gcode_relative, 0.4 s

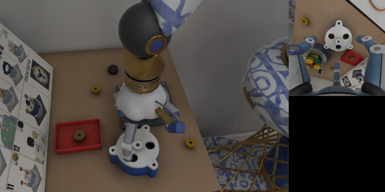R 508 105 105, 0 -1 -100, 100 2 -1, 110, tips 0 -63 146, 55 31 147, -54 31 146. Base. Camera 568 404 565, -14 -64 -75, -99 16 5

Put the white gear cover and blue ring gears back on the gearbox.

G91 G1 X1.8 Y4.3 Z-11.3 A0.0 B0.0 C0.0 S110.1
